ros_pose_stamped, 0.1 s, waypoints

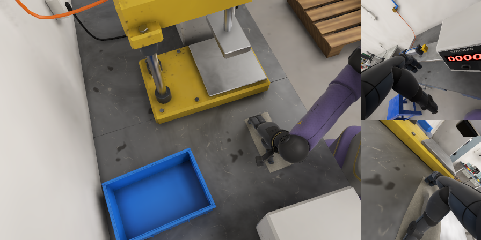R 231 -450 1, -1 -1 -100, -73 -69 1, 83, tips 16 -30 90, 26 113 92, 7 113 92. L 348 -41 250, 0 0 -100, -100 0 0, 83, tips 17 11 104, 26 -92 107, 7 -92 107. Camera 618 -421 868, -35 -30 -89, -48 87 -11
right_pose: {position: {x: 0.2308, y: -0.4503, z: 0.0010}, orientation: {x: 0.919, y: -0.395, z: -0.001, w: 0.007}}
right_gripper: {position: 0.0826}
right_thumb: {thumb_x: 0.0163, thumb_y: -0.0303, thumb_z: 0.0897}
right_index: {index_x: 0.0263, index_y: 0.1127, index_z: 0.0924}
right_middle: {middle_x: 0.0072, middle_y: 0.1127, middle_z: 0.0924}
left_pose: {position: {x: 0.3478, y: -0.0406, z: 0.2498}, orientation: {x: 0.708, y: -0.707, z: -0.002, w: 0.000}}
left_gripper: {position: 0.0826}
left_thumb: {thumb_x: 0.0168, thumb_y: 0.0108, thumb_z: 0.1042}
left_index: {index_x: 0.0263, index_y: -0.0918, index_z: 0.1065}
left_middle: {middle_x: 0.0072, middle_y: -0.0918, middle_z: 0.1065}

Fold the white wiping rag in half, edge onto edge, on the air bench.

right_pose: {position: {x: 0.2288, y: -0.4517, z: -0.0026}, orientation: {x: 0.919, y: -0.394, z: -0.005, w: 0.009}}
right_thumb: {thumb_x: 0.0173, thumb_y: -0.0326, thumb_z: 0.0864}
right_index: {index_x: 0.0263, index_y: 0.1154, index_z: 0.0897}
right_middle: {middle_x: 0.0072, middle_y: 0.1159, middle_z: 0.0887}
left_pose: {position: {x: 0.3479, y: -0.0415, z: 0.2498}, orientation: {x: 0.708, y: -0.707, z: -0.001, w: 0.000}}
